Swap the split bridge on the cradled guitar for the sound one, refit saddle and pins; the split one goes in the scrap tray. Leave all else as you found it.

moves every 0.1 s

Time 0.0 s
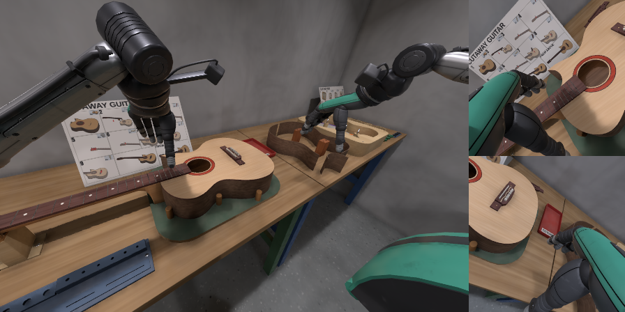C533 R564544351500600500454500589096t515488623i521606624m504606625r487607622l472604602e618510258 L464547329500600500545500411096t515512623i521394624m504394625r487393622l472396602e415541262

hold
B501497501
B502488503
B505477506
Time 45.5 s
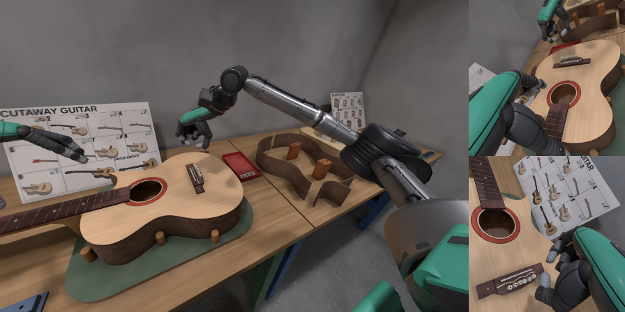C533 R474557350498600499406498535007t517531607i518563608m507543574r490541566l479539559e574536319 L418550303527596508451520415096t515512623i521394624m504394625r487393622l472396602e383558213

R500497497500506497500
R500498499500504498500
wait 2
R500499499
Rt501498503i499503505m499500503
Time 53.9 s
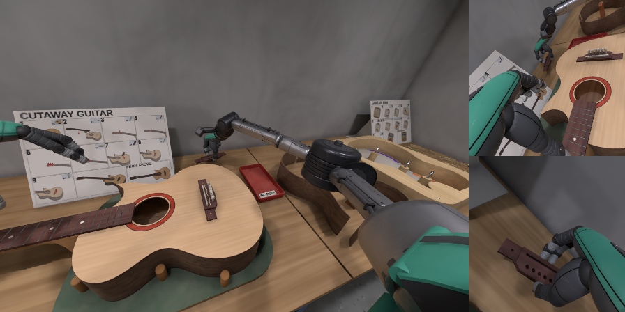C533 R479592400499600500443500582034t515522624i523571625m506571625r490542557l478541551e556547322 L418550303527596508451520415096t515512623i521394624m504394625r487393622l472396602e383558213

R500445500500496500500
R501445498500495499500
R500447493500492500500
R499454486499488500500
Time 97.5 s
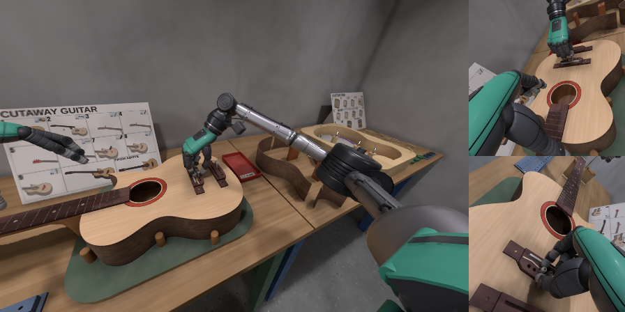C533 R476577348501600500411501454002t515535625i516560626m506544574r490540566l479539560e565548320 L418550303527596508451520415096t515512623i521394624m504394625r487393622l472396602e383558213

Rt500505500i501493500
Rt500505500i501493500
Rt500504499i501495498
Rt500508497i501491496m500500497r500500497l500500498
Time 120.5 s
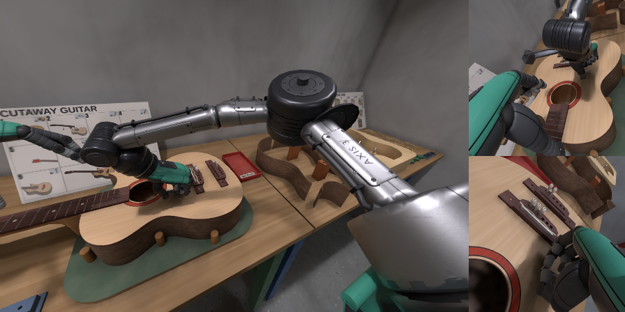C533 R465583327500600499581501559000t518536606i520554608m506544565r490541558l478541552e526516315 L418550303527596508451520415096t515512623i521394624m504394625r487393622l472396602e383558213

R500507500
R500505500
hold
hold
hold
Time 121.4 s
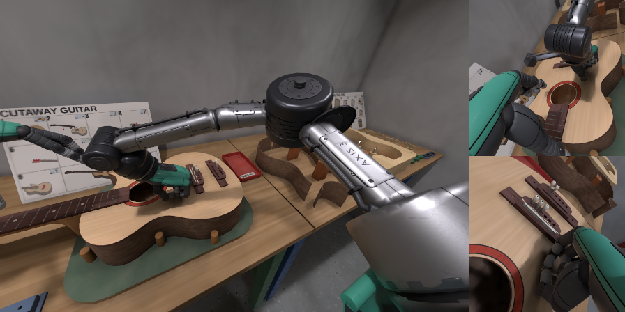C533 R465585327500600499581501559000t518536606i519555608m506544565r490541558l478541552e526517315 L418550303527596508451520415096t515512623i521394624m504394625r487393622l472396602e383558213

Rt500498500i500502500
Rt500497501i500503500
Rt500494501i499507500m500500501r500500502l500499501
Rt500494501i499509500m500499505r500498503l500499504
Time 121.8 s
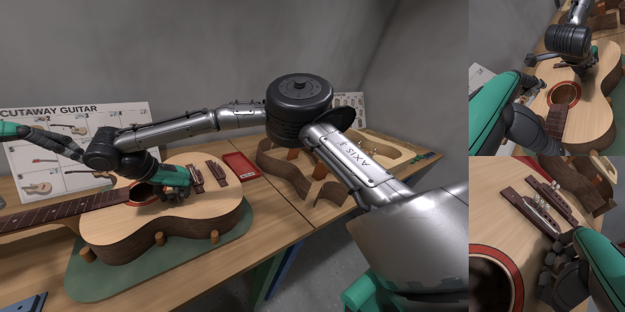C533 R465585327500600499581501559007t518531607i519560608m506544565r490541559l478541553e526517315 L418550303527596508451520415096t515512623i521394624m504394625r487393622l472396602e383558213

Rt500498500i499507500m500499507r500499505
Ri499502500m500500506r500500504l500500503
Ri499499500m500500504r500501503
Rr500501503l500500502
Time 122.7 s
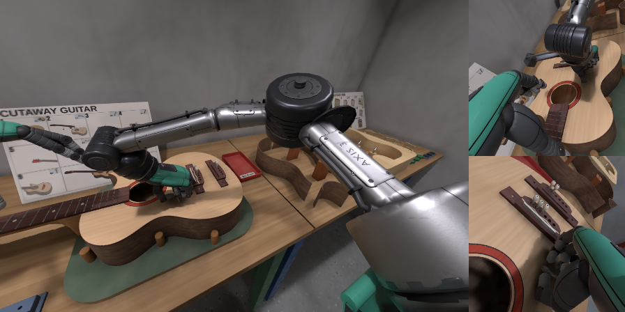C533 R465585327500600499581501559008t518530606i518564608m506543574r490540566l479540559e526517315 L418550303527596508451520415096t515512623i521394624m504394625r487393622l472396602e383558213

R501487500500498500500e502489497
R500486500500495500500e504483495
R500489500500488500500e505482495
R500493500500481500500e511486498
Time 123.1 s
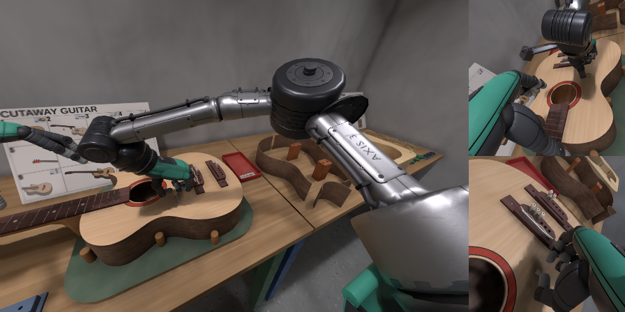C533 R465580327500600499576501565008t518530606i518564608m506543574r490540566l479539560e527511313 L418550303527596508451520415096t515512623i521394624m504394625r487393622l472396602e383558213

R500495500500474500500e518489501
R500495500500468500500e521491502
R500494500500465500500e527492503
R501495499500465501500
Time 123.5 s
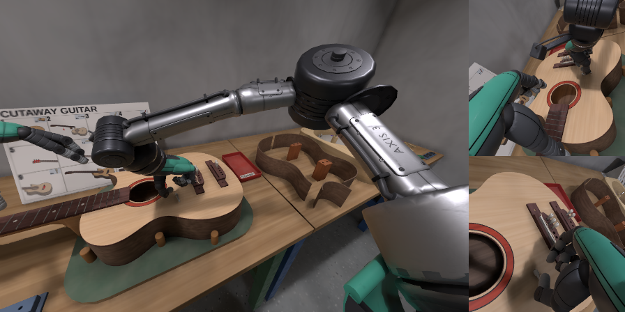C533 R465578327500600499541501591008t518530606i518564608m506543574r490540566l479539560e536507314 L418550303527596508451520415096t515512623i521394624m504394625r487393622l472396602e383558213

R500494499500465501500
R500494500500465500500
R501494500501465500500
R501494500500465501500
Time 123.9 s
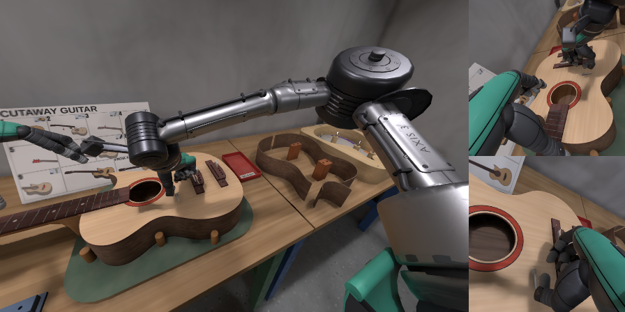C533 R465575327500600500491500600008t518530606i518564608m506543574r490540566l479539560e550507316 L418550303527596508451520415096t515512623i521394624m504394625r487393622l472396602e383558213

R501494500500465501500
R500494501499465501500
R500496500497465502500e532511499
R501498500495466503500
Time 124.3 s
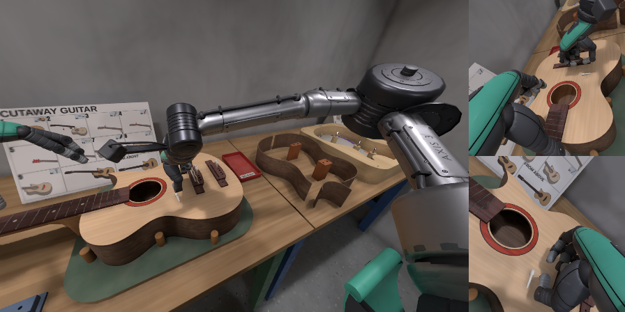C533 R465573328500600498443501582008t518530606i518564608m506543574r490540566l479539560e564512316 L418550303527596508451520415096t515512623i521394624m504394625r487393622l472396602e383558213

R501500501492466504500
R501501501490466504500
R500501502489467504500
R499501502489467505500
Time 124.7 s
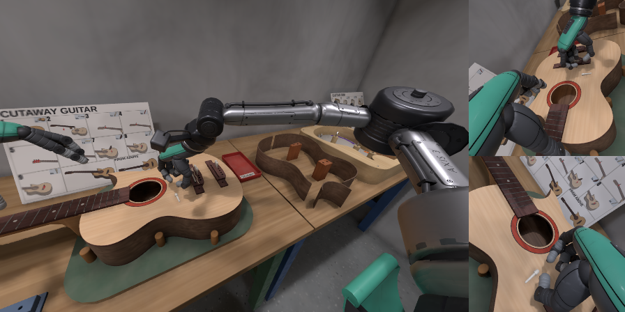C533 R465573327499599485411506546008t518530606i518564608m506543574r490540566l479539560e572520317 L418550303527596508451520415096t515512623i521394624m504394625r487393622l472396602e383558213

R498501501489467505500
R499501501489466504500
R498501500489466504500e477519509
R498501500488466505500
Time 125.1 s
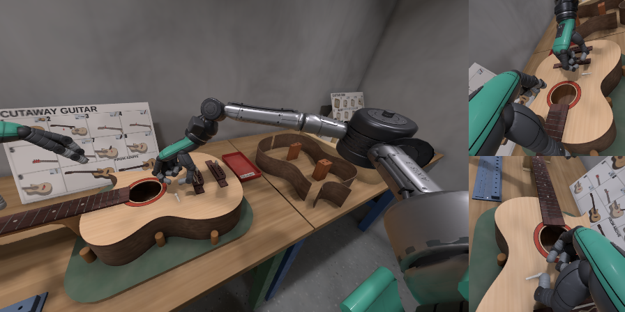C533 R465574327504596471400504498008t518530606i518564608m506543574r490540566l479539560e567529320 L418550303527596508451520415096t515512623i521394624m504394625r487393622l472396602e383558213

R498501500489467505500
R498501500490468504500
R498501500492472503500
R499501499493478503500
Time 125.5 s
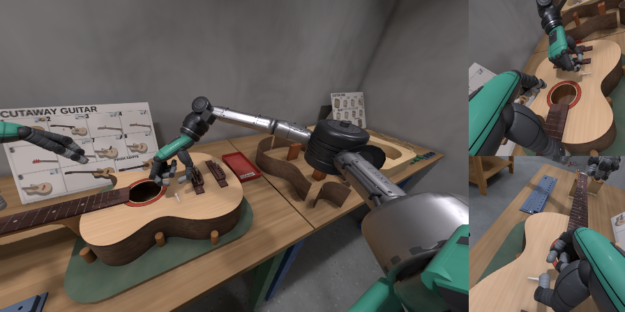C533 R464574327514591461411494455008t518530606i518564608m506543574r490540566l479539560e552536322 L418550303527596508451520415096t515512623i521394624m504394625r487393622l472396602e383558213

R499500499495485502500
R500500499497491501500e484499500
R500500500499495500500
hold
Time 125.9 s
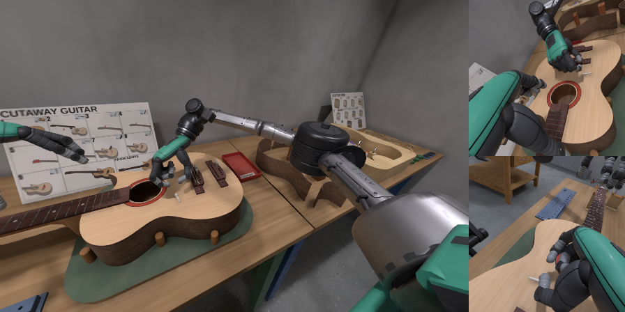C533 R464574327518589459419489442008t518530606i518564608m506543574r490540566l479539560e545537322 L418550303527596508451520415096t515512623i521394624m504394625r487393622l472396602e383558213

hold
hold
R500505500
R500511501
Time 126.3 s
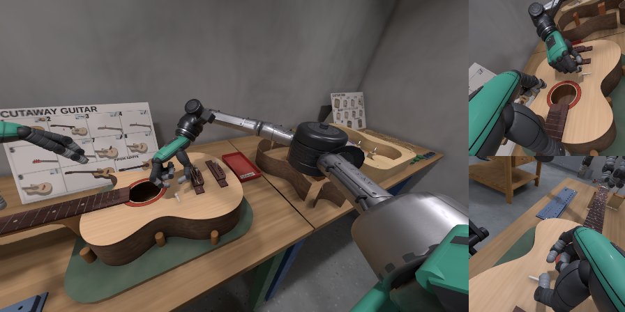C533 R464576327518589459420490441008t518530606i518564608m506543574r490540566l479539560e545537322 L418550303527596508451520415096t515512623i521394624m504394625r487393622l472396602e383558213

R500516501
R499517501
R499517500
R500514500
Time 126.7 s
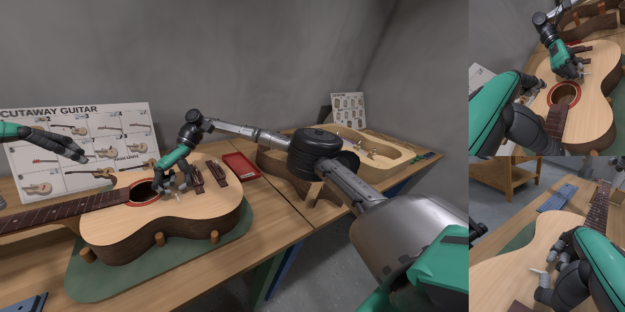C533 R464583327518589459420490441008t518530606i518564608m506543574r490540566l479539560e544541322 L418550303527596508451520415096t515512623i521394624m504394625r487393622l472396602e383558213

R501510500
R500506501
R500503500
hold
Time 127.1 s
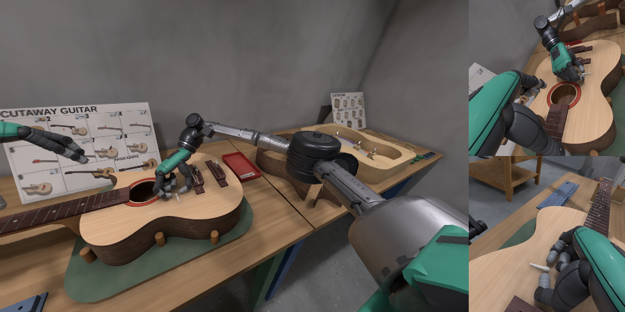C533 R464585328518589459420490442008t518530606i518564608m506543574r490540566l479539560e544542322 L418550303527596508451520415096t515512623i521394624m504394625r487393622l472396602e383558213

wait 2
R500500500
R500500501
R499501501
hold
R500501500t499500500
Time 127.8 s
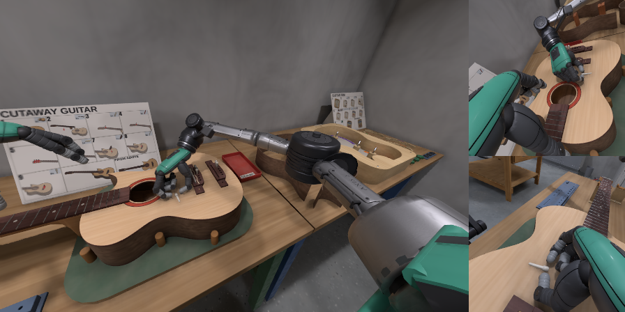C533 R463585328518589459419490442008t518530606i518564608m506543574r490540566l479539560e544542322 L418550303527596508451520415096t515512623i521394624m504394625r487393622l472396602e383558213

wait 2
Rt499505500i500495500
hold
Ri501495500
Ri501495500
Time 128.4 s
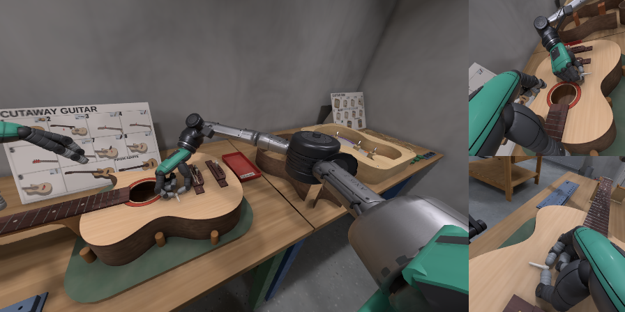C533 R464585328518589459419490442001t518535606i518559608m506543574r490540566l479539560e544542322 L418550303527596508451520415096t515512623i521394624m504394625r487393622l472396602e383558213

Ri501495500
Rt500501501i501495500
Rt500502500i500495499
Rt500499500i500498499
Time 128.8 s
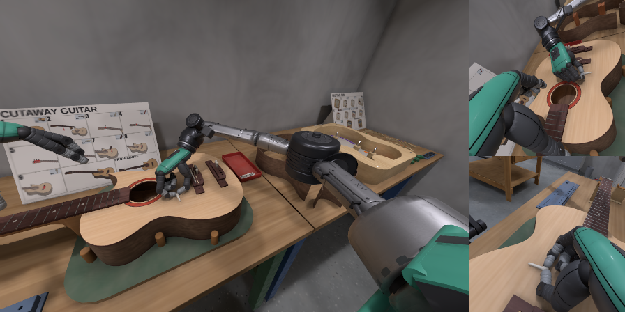C533 R464585328518589459419490442000t518536606i519554609m506543574r490540566l479539560e544542322 L418550303527596508451520415096t515512623i521394624m504394625r487393622l472396602e383558213

R500501499t500502498i500497497m500500498r500500498l500500498
Rm500500497r500500497
Rt500504499i500496499m500500497l500500497
Rt500503500i500497499m500500497r500500497
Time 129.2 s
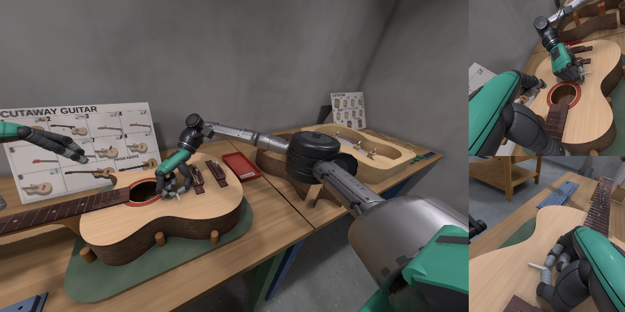C533 R464585328518589459420490442000t518536605i519554608m506544571r490540563l479539557e544542322 L418550303527596508451520415096t515512623i521394624m504394625r487393622l472396602e383558213

Rt500502500m500500497r500500497l501500498
Rt500503499m500500497l500501498
Rm500500497r500501498l500501498
R500499500i501496498m500500497r500501498l500501498
R500497500r500501498l500501498
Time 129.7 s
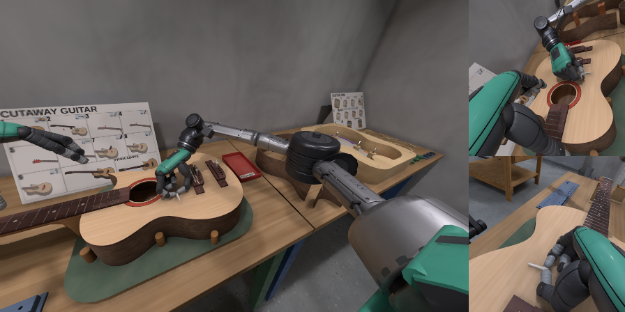C533 R464585328518589459420490442000t518536606i519554608m506544567r490541560l479540554e544542322 L418550303527596508451520415096t515512623i521394624m504394625r487393622l472396602e383558213

R500494500i501497498m500501498
R500491500t500502499i500498499m500501500
R500489500m500500501r499500501l500499501
R500487500m500500502
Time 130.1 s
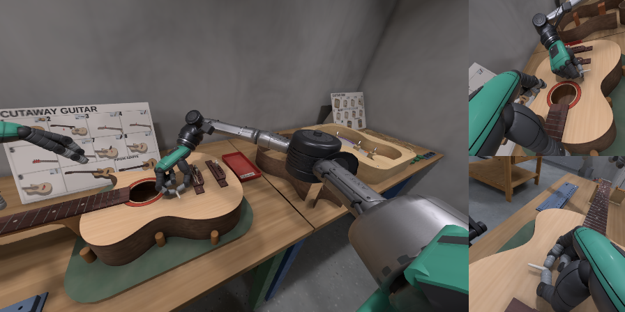C533 R463582328518589459419490442000t517536606i519554608m506544566r490541559l478541553e544541322 L418550303527596508451520415096t515512623i521394624m504394625r487393622l472396602e383558213

R500485500
R500481500
R500481499
R501485499
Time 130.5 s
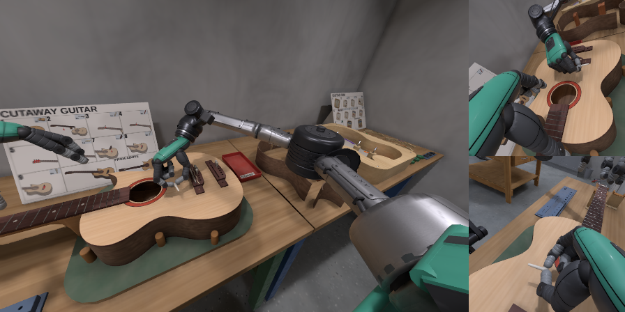C533 R463575328518589459419490442000t517536606i519554608m506544567r490541560l478540554e544539322 L418550303527596508451520415096t515512623i521394624m504394625r487393622l472396602e383558213

R501492500
hold
hold
hold
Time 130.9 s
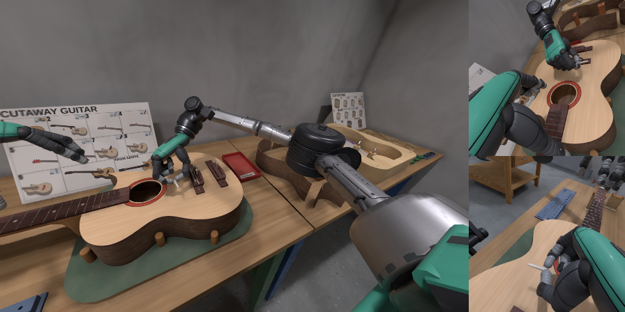C533 R464573328518589459420490442000t517536606i519554608m506544567r490541560l478540554e544538322 L418550303527596508451520415096t515512623i521394624m504394625r487393622l472396602e383558213

R503498502503500502500
R506496505508499505500e514492501
R512493510514498509500
R518491514520497513500
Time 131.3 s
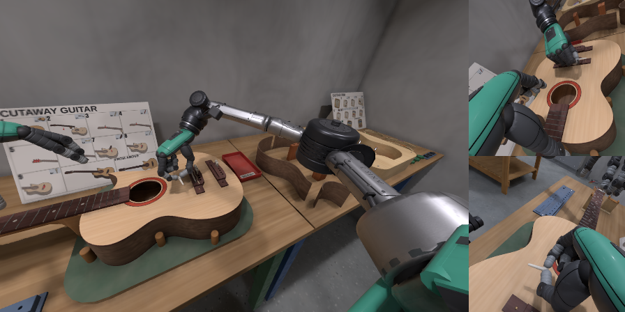C533 R467571331510596473422491439000t517536606i519554608m506544567r490541560l478540554e549535322 L418550303527596508451520415096t515512623i521394624m504394625r487393622l472396602e383558213

R522489518525497516500
R523488520527496518500
R523489520528495519500e549498490
R523492520527495520500e550500486
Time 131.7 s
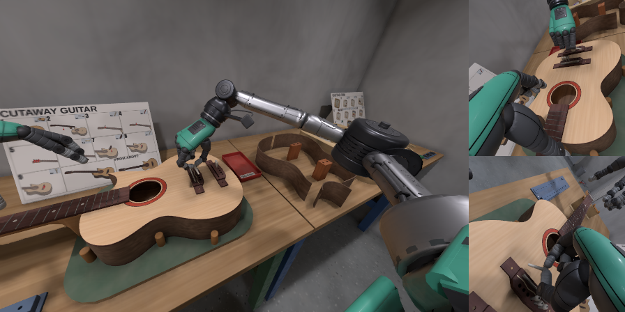C533 R475567341485598512427497431000t517536606i519554608m506544567r490541560l478540554e569534320 L418550303527596508451520415096t515512623i521394624m504394625r487393622l472396602e383558213

R523495520525494522500
R523499520522492524500
R523503519520490525500
R521505519519489525500
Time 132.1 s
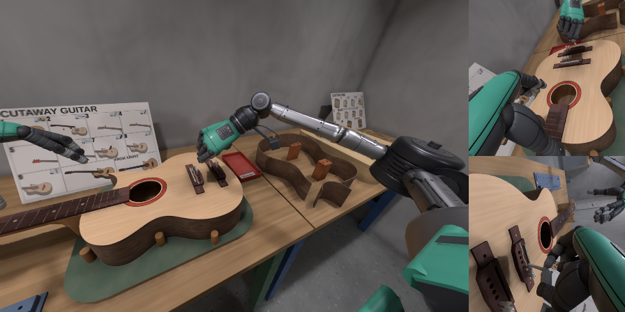C533 R483566350450579536437496422000t517536606i519554608m506544567r490541560l478540554e588539312 L418550303527596508451520415096t515512623i521394624m504394625r487393622l472396602e383558213

R519505518517489524500
R517505517516490523500
R514505514513492519500
R511506511510494514500
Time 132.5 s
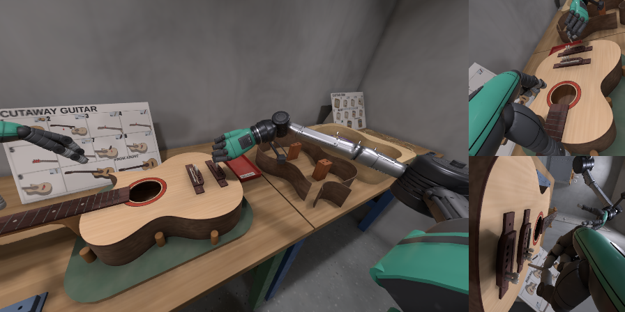C533 R489567357425551542449496414000t517536606i519554608m506544567r490541560l478540554e597545305 L418550303527596508451520415096t515512623i521394624m504394625r487393622l472396602e383558213

R506509507506496509500
R503512504503497505500
R500513501
R499510500501500500500
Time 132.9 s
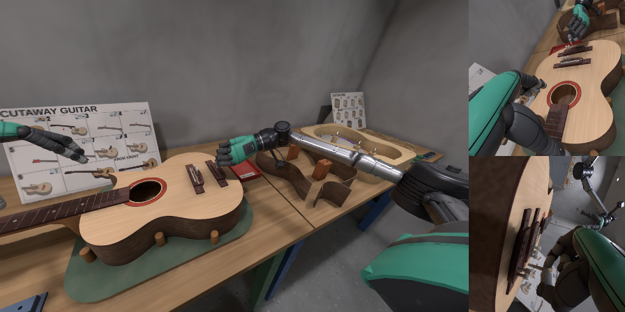C533 R490572359420545541452496412000t517536606i519554608m506544567r490541560l478540554e598547304 L418550303527596508451520415096t515512623i521394624m504394625r487393622l472396602e383558213

R500506499
hold
hold
hold
R498501501
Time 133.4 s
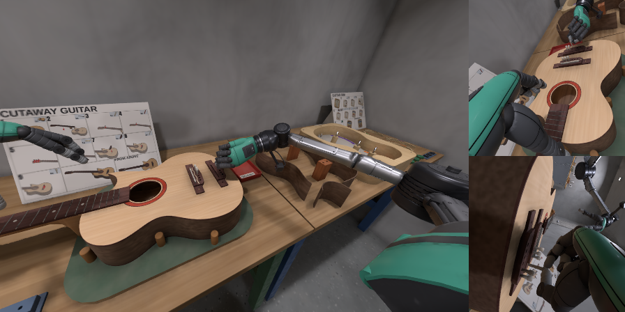C533 R490573358421545542452497412000t517536606i519554609m506544567r490541560l478540554e598548304 L418550303527596508451520415096t515512623i521394624m504394625r487393622l472396602e383558213

R497502501499500500500
R498503501
R499503500
hold
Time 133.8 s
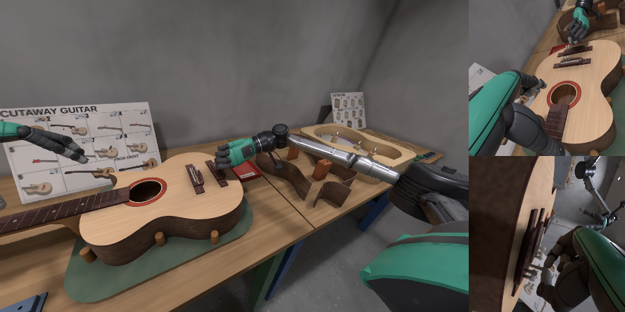C533 R489574359421545541452496412000t517536606i519554609m506544567r490541560l478540554e597548305 L418550303527596508451520415096t515512623i521394624m504394625r487393622l472396602e383558213

hold
hold
R500501500
R501502500
R501504500
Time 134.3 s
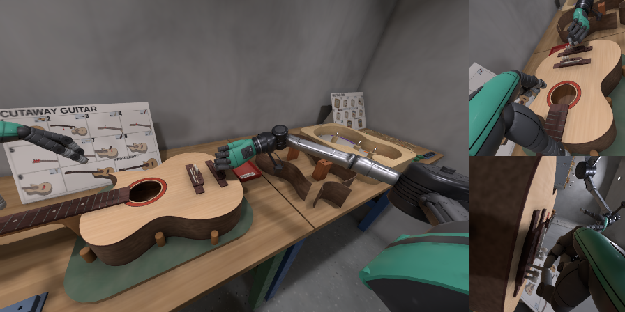C533 R489575359421545541452496412000t517536606i519554609m506544567r490541560l478540554e597549305 L418550303527596508451520415096t515512623i521394624m504394625r487393622l472396602e383558213

R500504499501500499500
R499504500
R499504500500500500500
R500504501
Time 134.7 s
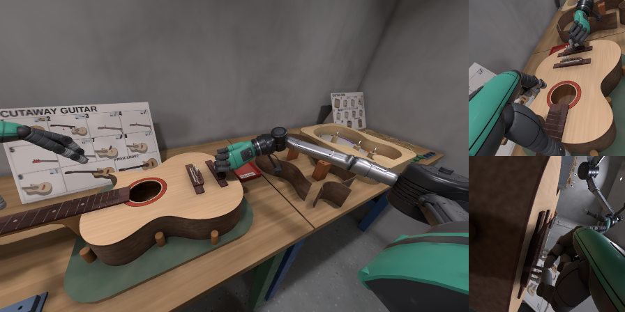C533 R489577359421545542452497412000t517536606i519554609m506544567r490541560l478540554e597549305 L418550303527596508451520415096t515512623i521394624m504394625r487393622l472396602e383558213

hold
hold
hold
Ri500499499
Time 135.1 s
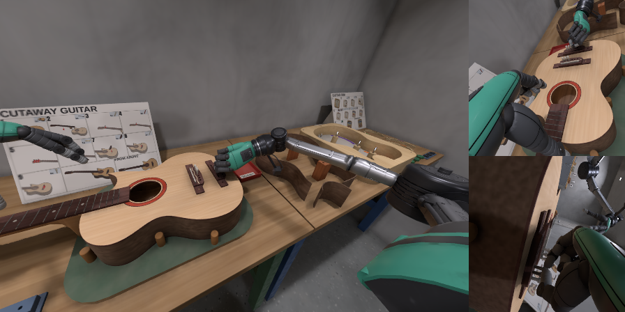C533 R489577359421545542452497412000t517536606i519554609m506544567r490541560l478540554e597549305 L418550303527596508451520415096t515512623i521394624m504394625r487393622l472396602e383558213

Rt501500500i500499500
Rt500499500i500501500
Rt500498500i500502500
Rt500497501i500503500
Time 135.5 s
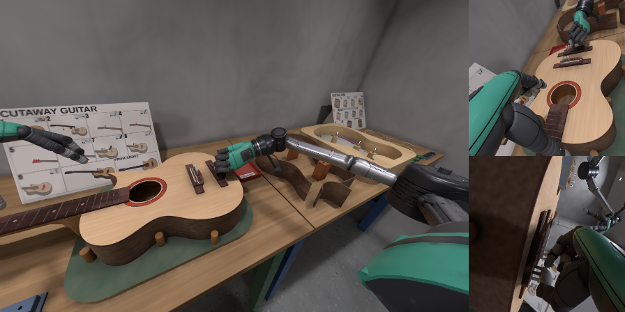C533 R489577359421545542452497412001t518534606i519555609m506544567r490541560l478540554e597549305 L418550303527596508451520415096t515512623i521394624m504394625r487393622l472396602e383558213

Rt500495501i499506500m500500501r500500501l500500501
Ri499507499m500500502r500499503l500500502
Rt500498499m500501503r500499505
Rt500500499m500500502l501500502
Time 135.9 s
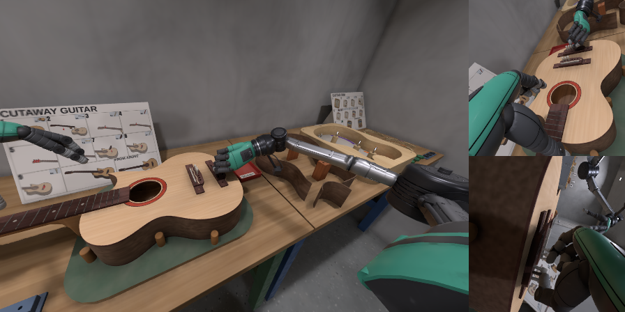C533 R489577359421545542452497412009t517530606i518563608m506545570r490540564l478540556e597549305 L418550303527596508451520415096t515512623i521394624m504394625r487393622l472396602e383558213

Rt500501500m500500502
Rm500500502r500500502l500500502
Rm500500502l500500502
Rm500500502
hold
R502499499m500500502l501499501
R505497497
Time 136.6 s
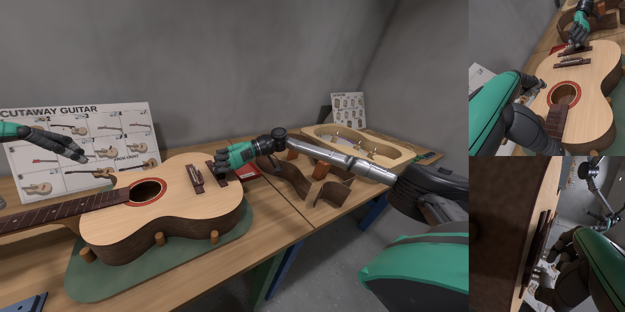C533 R489577359421545542452497412008t517531607i518563608m506544573r490540566l478540559e597549305 L418550303527596508451520415096t515512623i521394624m504394625r487393622l472396602e383558213

R507495495m500499501
R508494495
R507489496
R505482497
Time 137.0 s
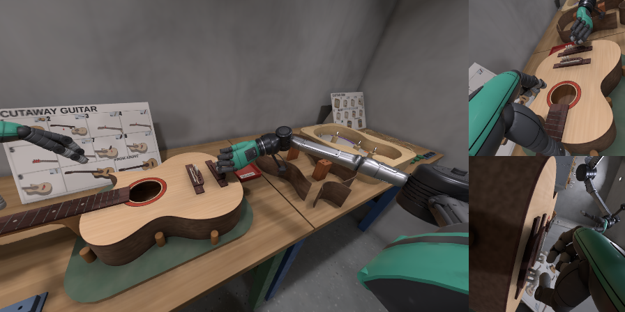C533 R492574357421545542452497412007t517531607i518563608m506543574r490540566l479539559e600548303 L418550303527596508451520415096t515512623i521394624m504394625r487393622l472396602e383558213

R502480497498501498500
R497484496494503495500
R491490494489507491500
R485496492484511487500
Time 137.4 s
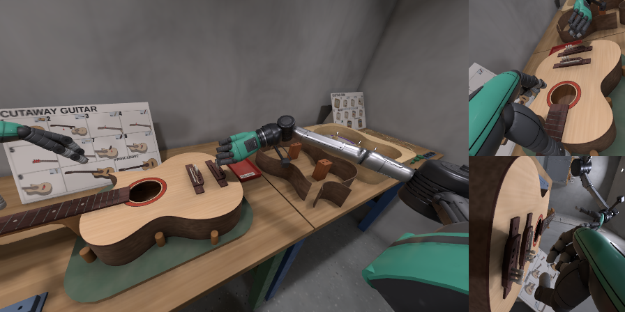C533 R492568356425551541449494414007t517531607i518563608m506543574r490540566l479539559e600545303 L418550303527596508451520415096t515512623i521394624m504394625r487393622l472396602e383558213

R481498490480513484500
R479499489478515482500
R477499489476516481500
R477500489476516480500
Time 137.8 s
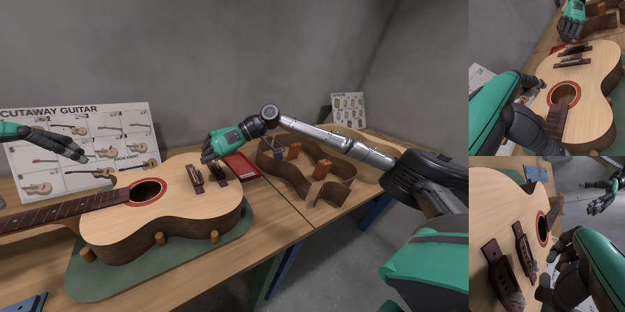C533 R484569351452581533429485432007t517531607i518563608m506543574r490540566l479539559e592543310 L418550303527596508451520415096t515512623i521394624m504394625r487393622l472396602e383558213

R477500490476516480500
R478500491477516481500
R480500492479514483500e467487515
R484500493483512486500
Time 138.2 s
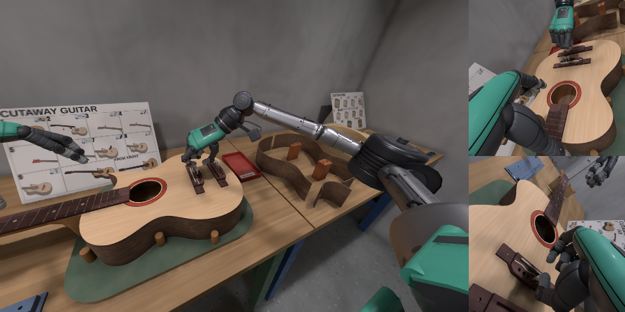C533 R476570346482598510412488454007t517531607i518563608m506543574r490540566l479539559e577539317 L418550303527596508451520415096t515512623i521394624m504394625r487393622l472396602e383558213

R488500495487509490500
R492500496492506493500
R496500498496503496500
hold
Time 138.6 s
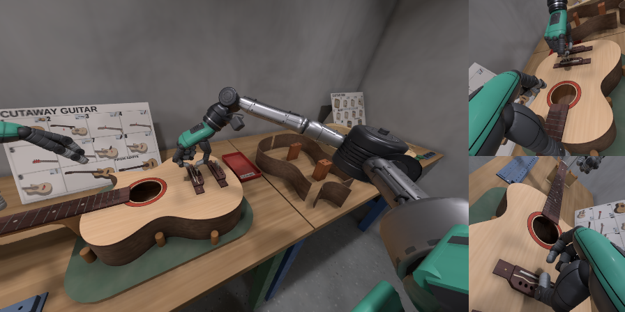C533 R473571344494600498407493464007t517531607i518563608m506543574r490540566l479539559e570537320 L418550303527596508451520415096t515512623i521394624m504394625r487393622l472396602e383558213

hold
hold
R500504499
R500509499t501505498i501495498m500500499r500500499l500500499
R500513500t500502500i500498500m500500501r501500500l500500501
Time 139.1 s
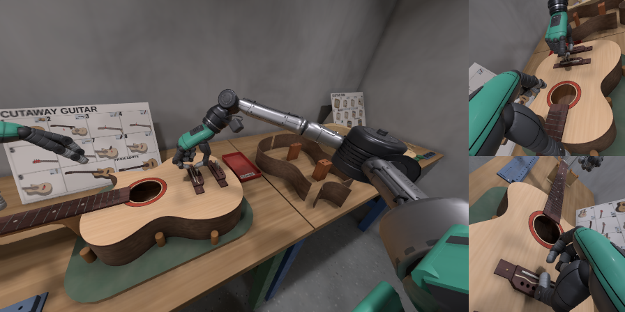C533 R472572344494600498407493464006t518532606i518562607m506543574r490540566l479539559e570538320 L418550303527596508451520415096t515512623i521394624m504394625r487393622l472396602e383558213

R501513500t500504499i500497499m499500500r500500499l501500500
R501512500t501509496i502492496m500500497r500500497l500501498
R500510500t500499500i500499500m500501500r499500500l501500500
R500506500t500503499i500496499m500500499r500500499l500500499
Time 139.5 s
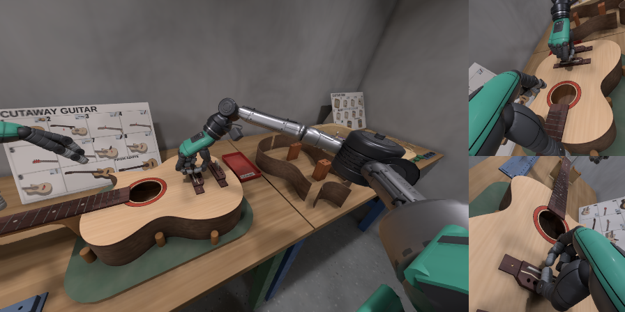C533 R473578344494600498407493464000t518539604i519556605m506543572r490540564l479540558e571540320 L418550303527596508451520415096t515512623i521394624m504394625r487393622l472396602e383558213

Rt499495503i498504503m500500502r500500502l500500501
Ri499503502l500500501
hold
R500500499
